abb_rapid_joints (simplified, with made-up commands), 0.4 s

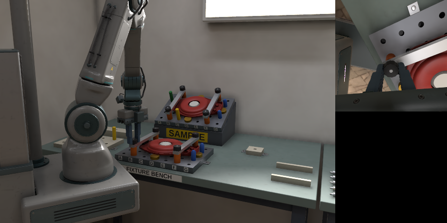R joints 10 17 59 142 -29 32 143, 278 204 83, 0 0 -100, 94 33 0, 26. Torso joints 499. Base. Camera -140 -925 455, 44 87 -22, 90 -45 0
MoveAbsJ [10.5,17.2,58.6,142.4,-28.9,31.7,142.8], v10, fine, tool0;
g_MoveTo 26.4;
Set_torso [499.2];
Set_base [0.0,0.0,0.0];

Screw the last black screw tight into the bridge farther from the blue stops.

MoveAbsJ [6.2,14.8,53.5,142.8,-24.1,30.5,156.6], v60, fine, tool0;
g_MoveTo 0.0;
Set_base [-0.2,0.1,0.0];
